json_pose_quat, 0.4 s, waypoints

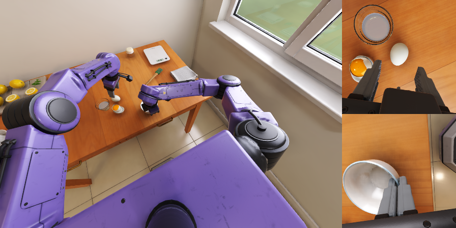R 455 -92 807, 19 0 -98, -98 1 -19, 5. L 656 57 860, 18 25 -95, 82 -58 0, 61. Camera 107 -31 1389, 42 -23 -88, -47 -88 0
{"right": {"position": [0.455, -0.092, 0.807], "rotation": [0.068, -0.701, 0.706, -0.070], "gripper": 0.005}, "left": {"position": [0.656, 0.057, 0.860], "rotation": [0.071, -0.877, -0.455, -0.138], "gripper": 0.061}}

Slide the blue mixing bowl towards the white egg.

{"right": {"position": [0.454, -0.092, 0.804], "rotation": [0.068, -0.704, 0.704, -0.065], "gripper": 0.022}}
